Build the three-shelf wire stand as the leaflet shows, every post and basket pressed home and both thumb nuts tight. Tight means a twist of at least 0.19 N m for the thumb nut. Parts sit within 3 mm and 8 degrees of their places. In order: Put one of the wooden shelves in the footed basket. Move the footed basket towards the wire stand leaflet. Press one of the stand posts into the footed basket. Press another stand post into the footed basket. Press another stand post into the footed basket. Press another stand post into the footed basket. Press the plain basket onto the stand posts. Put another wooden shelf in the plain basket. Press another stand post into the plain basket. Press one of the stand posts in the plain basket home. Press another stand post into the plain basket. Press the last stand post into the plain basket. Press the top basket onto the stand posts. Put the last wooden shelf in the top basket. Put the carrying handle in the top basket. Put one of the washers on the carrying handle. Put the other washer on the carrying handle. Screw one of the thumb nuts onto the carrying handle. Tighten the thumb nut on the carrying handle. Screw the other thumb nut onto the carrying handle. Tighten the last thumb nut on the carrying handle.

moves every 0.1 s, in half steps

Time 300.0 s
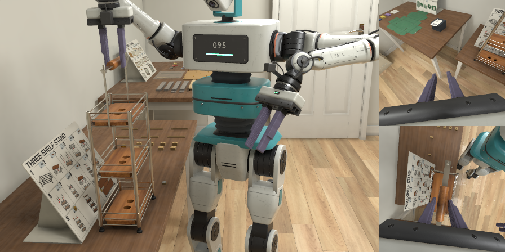C518 R443554574501600507599500489038e428499643 L541603517448577462441500581032e648543559

R497470501e497506493
R488450511
R475440529498500499503
R456456550497500501500
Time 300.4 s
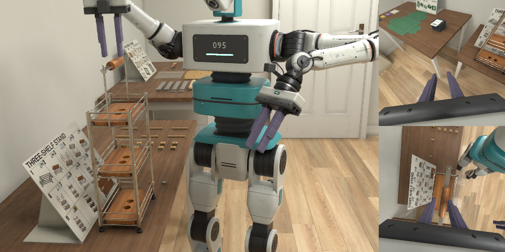C518 R440544577501600506599500489038e428498644 L541603517448577463441500581032e648543559

R438482567497500501500e464518567
R428498575496500500500
R428504575496500500495e473520583
R436512575497500501500e491508585
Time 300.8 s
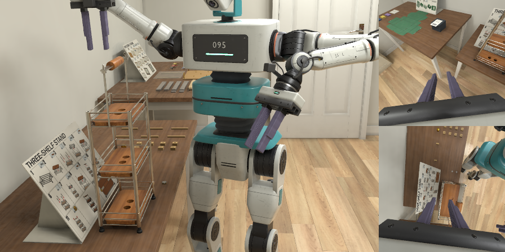C518 R426543592501600502599499489041e421502661 L540603517448577463441500581032e648543559

R443518575e498506584
R449532577499500502505e498514584
R452546576e498524584
R462558575e499530580
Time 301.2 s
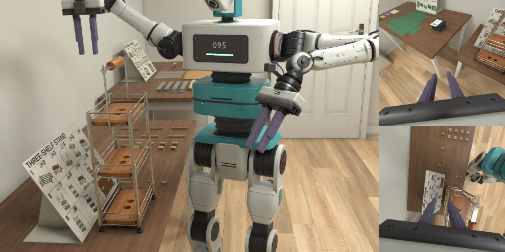C518 R414549609501600500599499489036e420506680 L541603517448577463441500581032e648543559

R471566572e501534577
R478572569500500500500e503538573
R481576564e506540568
R487580558502496501500e509538560
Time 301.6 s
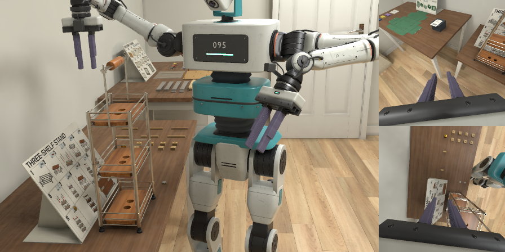C518 R409565624501600500599499489036e420515696 L541603517448577463441500581032e648543559

R493584552502490501500e506548554
R503588547502484501500
R512592541503480499500e515530543
R520592532503474499500
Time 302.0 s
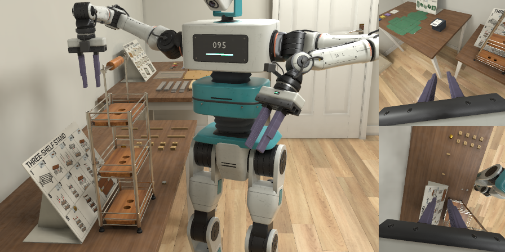C518 R409584633501600500600499500036e423524707 L541603517448577463441500581032e648543559

R527592524502470501500
R533592516500468500500
R534592510500466500500
R537594509500466500500
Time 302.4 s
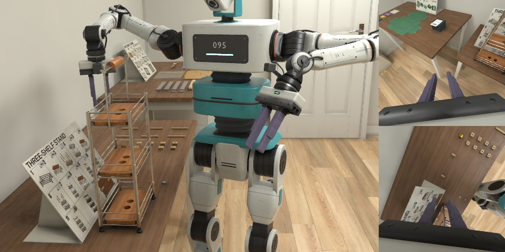C518 R416605637500600501597499524036e425525711 L541603517448577463441500581032e648543559

R537594512500466500500
R537588509500464500500
R537582505500464500500
R539576501500466500500
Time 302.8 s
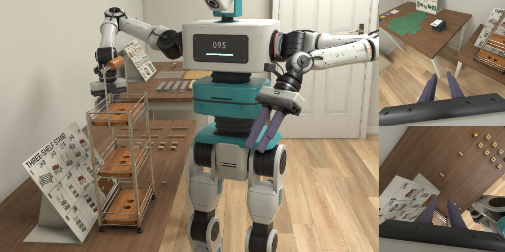C518 R424624639500600501587499550036e422527708 L541603517448577462441500581032e648543559

R540570497500466500500
R540566497500464500500
R541562495500464500500
R543558492498466499500
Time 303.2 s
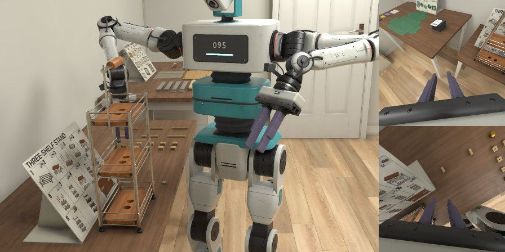C518 R433639639500600501571499571036e416536702 L541603517448577462441500581032e648543559

R544554490500466500500
R544550487500464500500
R545546486500464500500
R545544486500466500500
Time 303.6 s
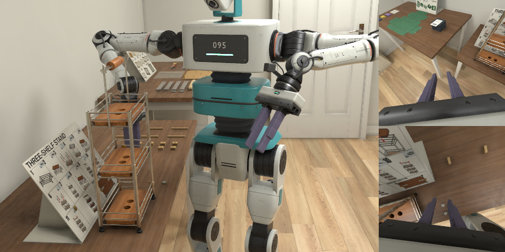C518 R442650636500600501549499587036e411551696 L541603517448577463441500581032e648543559

R545544486500466500500
R543544485500466500500
R545546486500466500500
R544554487500468500500
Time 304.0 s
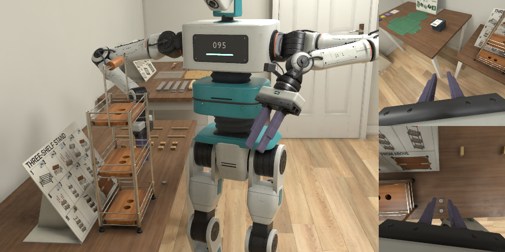C518 R452660633500600501525499597036e411567690 L541603517448577463441500581032e648543559

R537560490500472500500
R523552493500482500500
R511538498498492499500
R503520499
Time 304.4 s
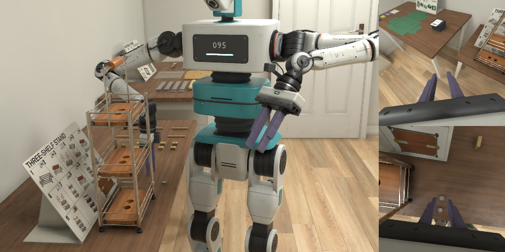C518 R458671631500600501511499599036e413578686 L541603517448577463441500581032e648543559

R500506500
hold
hold
R500506500500500500497
R500516500
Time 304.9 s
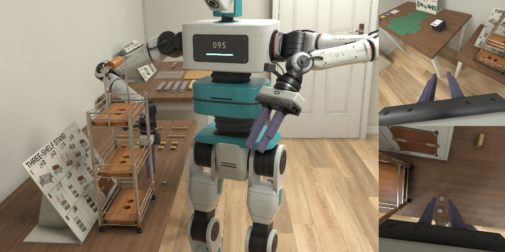C518 R458673631500600501511499599036e414579686 L541603517448577462441500581032e648543559

R501528498
R501532498
R500528500
R499522502
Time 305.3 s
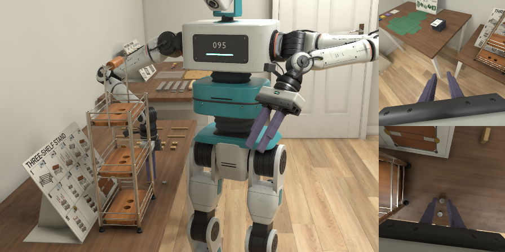C518 R458679631500600501511499599033e415582685 L541603517448577463441500581032e648543559

hold
hold
R501500498500500500503
R500500500500500500497
hold
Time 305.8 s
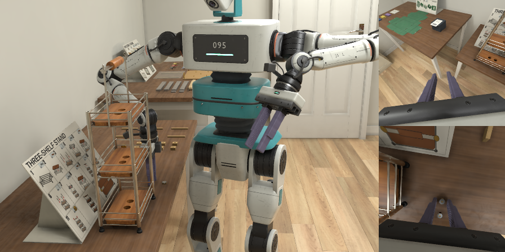C518 R458680631500600501511499599033e415583685 L541603517448577462441500581032e648543559

hold
hold
R500500500500500500497
R500500500500500500497
hold
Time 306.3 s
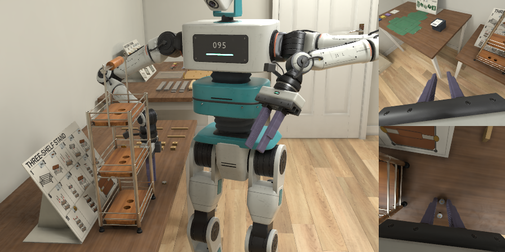C518 R458680631500600501511499599030e415583685 L541603517448577462441500581032e648543559

hold
hold
R500500500500500500497
hold
